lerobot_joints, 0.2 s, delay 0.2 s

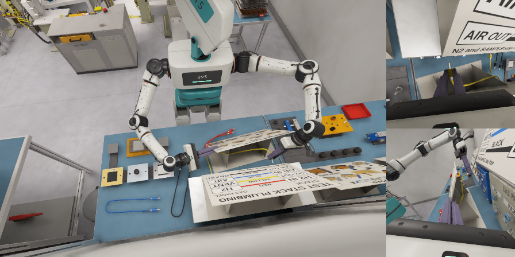R joints 58 26 -59 72 133 -73 -50, 473 41 185, -30 93 -22, 85 15 -50, 2. L joints 116 57 -122 79 124 -71 21, 541 331 171, 13 -36 -93, 12 -92 37, 14. Torso joints 364. Base. Camera 795 -100 1060, -46 3 -89, 9 100 -1
{"right_j1.pos": 58.5, "right_j2.pos": 26.4, "right_j3.pos": -58.9, "right_j4.pos": 72.2, "right_j5.pos": 133.4, "right_j6.pos": -72.8, "right_j7.pos": -49.8, "right_grip.pos": 2, "left_j1.pos": 116.0, "left_j2.pos": 57.4, "left_j3.pos": -121.6, "left_j4.pos": 79.3, "left_j5.pos": 123.9, "left_j6.pos": -70.9, "left_j7.pos": 21.2, "left_grip.pos": 11, "t1.pos": 364.2, "forward.pos": 0.0, "left.pos": 0.0, "turn_left.pos": 0.0}

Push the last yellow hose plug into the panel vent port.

{"right_j1.pos": 58.1, "right_j2.pos": 28.1, "right_j3.pos": -58.0, "right_j4.pos": 72.2, "right_j5.pos": 134.0, "right_j6.pos": -74.9, "right_j7.pos": -50.6, "right_grip.pos": 0, "left_j1.pos": 116.0, "left_j2.pos": 57.4, "left_j3.pos": -121.6, "left_j4.pos": 79.3, "left_j5.pos": 123.9, "left_j6.pos": -71.0, "left_j7.pos": 21.0, "left_grip.pos": 0, "t1.pos": 364.2, "forward.pos": 0.0, "left.pos": 0.0, "turn_left.pos": 0.0}
